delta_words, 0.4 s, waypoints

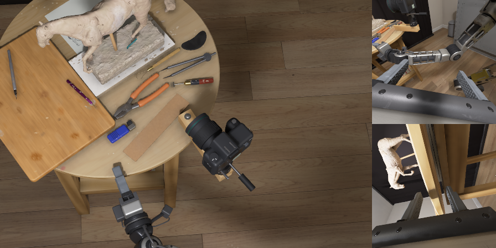R -124 1452 456, -39 -1 92, -1 100 0, 54. L 3 1354 48, 50 43 75, 70 32 -64, 110. Camera 2293, 3 92 38, 100 -4 0

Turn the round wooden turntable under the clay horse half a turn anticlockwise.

R left 3 down 2 away 11 tipaway 0 L right 0
